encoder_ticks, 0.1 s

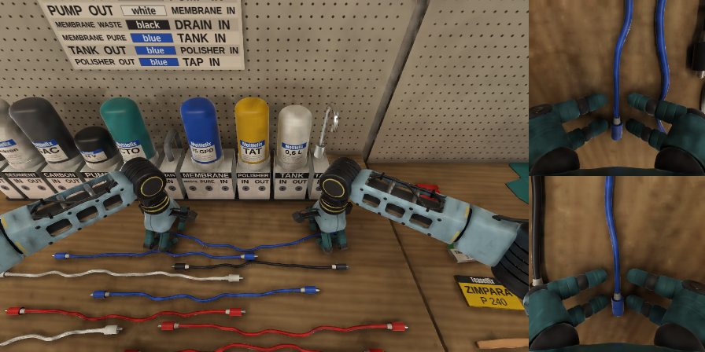R joints 62 38 -78 93 68 -85 40, 481 -153 -7, 0 0 -100, 97 24 0, 22, tips 19 -19 109, 19 19 109, -19 19 109, -19 -19 109. L joints 59 50 -74 95 70 -83 30, 482 242 -7, 0 0 -100, -97 23 0, 22, tips 19 19 109, 19 -19 109, -19 -19 109, -19 19 109. Torso joints 705. Base. Head 0 45. Camera 134 0 567, 71 0 -71, 0 -100 0
2752,2477,1163,3105,2819,1077,2498,22,19,-19,109,19,19,109,-19,19,109,-19,-19,109,2721,2620,1203,3130,2844,1104,2390,22,19,19,109,19,-19,109,-19,-19,109,-19,19,109,705,0,0,2048,2047,2560

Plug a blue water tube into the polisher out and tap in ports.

2751,2474,1161,3101,2817,1079,2497,17,19,-14,109,19,14,109,-19,14,109,-19,-14,109,2720,2619,1202,3127,2843,1105,2389,17,19,14,109,19,-14,109,-19,-14,109,-19,14,109,704,0,0,2048,2048,2558
